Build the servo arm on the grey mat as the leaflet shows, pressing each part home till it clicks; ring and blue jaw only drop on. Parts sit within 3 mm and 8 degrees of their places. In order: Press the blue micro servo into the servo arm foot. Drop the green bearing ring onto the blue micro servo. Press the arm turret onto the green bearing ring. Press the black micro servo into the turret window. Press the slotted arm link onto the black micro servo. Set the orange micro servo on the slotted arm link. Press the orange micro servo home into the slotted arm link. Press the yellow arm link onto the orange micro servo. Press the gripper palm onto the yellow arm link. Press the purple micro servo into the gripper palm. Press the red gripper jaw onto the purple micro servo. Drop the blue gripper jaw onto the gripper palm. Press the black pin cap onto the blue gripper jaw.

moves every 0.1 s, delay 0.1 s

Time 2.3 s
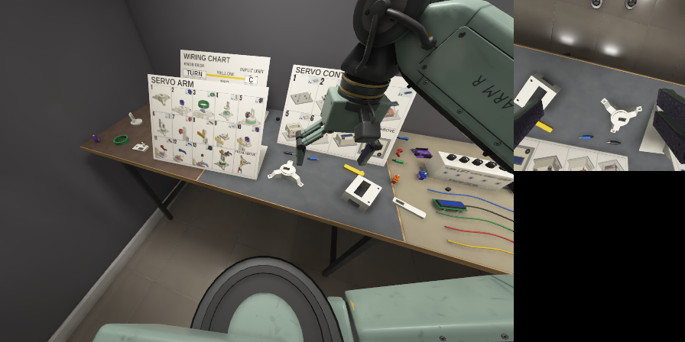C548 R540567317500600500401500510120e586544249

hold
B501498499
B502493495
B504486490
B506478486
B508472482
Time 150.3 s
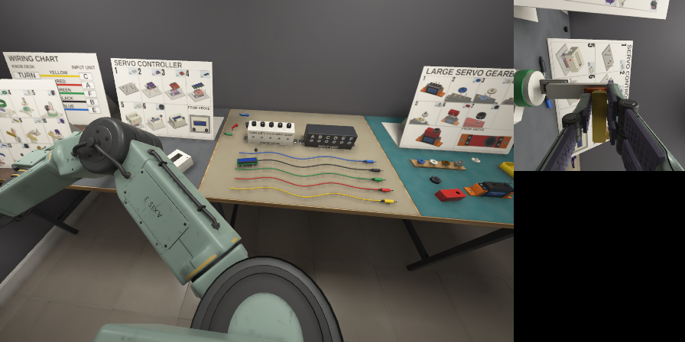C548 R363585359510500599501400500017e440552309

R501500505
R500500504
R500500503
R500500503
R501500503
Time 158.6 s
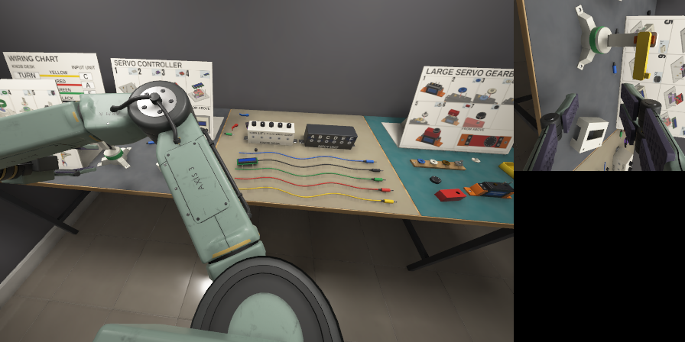C548 R380586337508567573505426567050e461543321

R521501484475500502500
R521501483474500502500e527505513
R521501483474499502500e527502511
R521500482474499502500
R520500484476500502500e523511511
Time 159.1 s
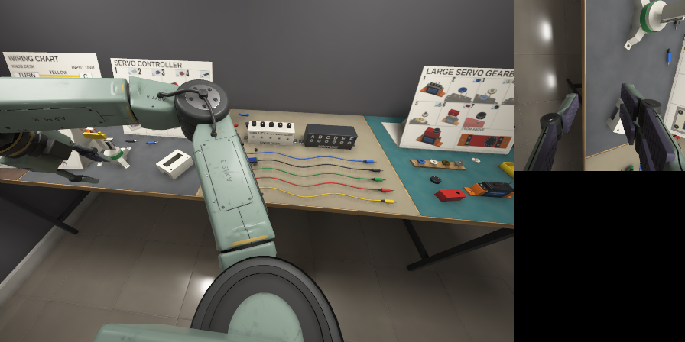C548 R392586328503593536506464593050e476545328

R518500486478500502500e522506508
R513500489483500501500e519503505
R509500492488500501500e510503503
R505500496493500500500
hold
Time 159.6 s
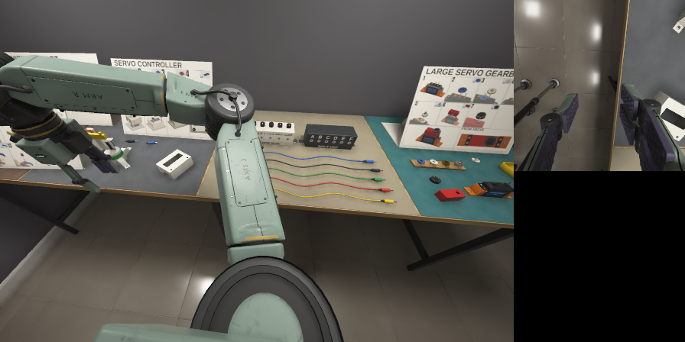C548 R400586321500600503506497600050e486548332

hold
hold
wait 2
R500501500
hold
hold
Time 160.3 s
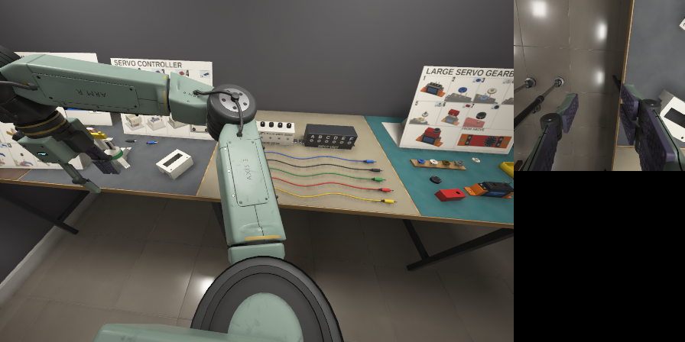C548 R400585321500600500506500600050e486549332

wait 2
B500502500
B500504500
B500506500
B500509500
B500511500
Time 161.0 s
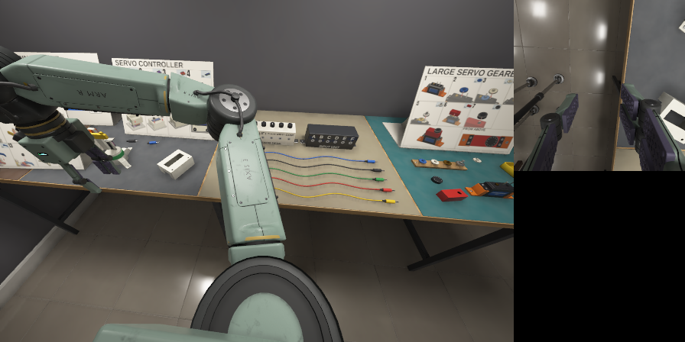C548 R400586321500600500506500600050e486549332

B500513500
B500514500
B500517500
B500518500
B500521500
